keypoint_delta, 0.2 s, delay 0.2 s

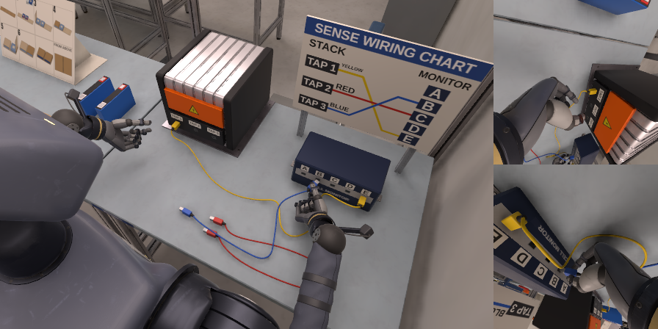R 191 780 491, -5 -2 100, -4 100 2, 3, tips 15 33 124, 16 58 125, 7 45 65, -10 43 58, -21 41 53. L -297 704 664, 90 15 40, 24 -96 -17, 13, tips 15 -27 125, 15 -67 125, 6 -43 74, -10 -40 66, -21 -39 60. Base. Camera 1692, 0 80 60, 100 -1 0

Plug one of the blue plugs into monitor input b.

R502502508501503500501494500t500505499i501494498m500500500r500500499l500500500 L500500500501496500499505501t500500500i500500500m500500501r500500500l500500500 B500500500
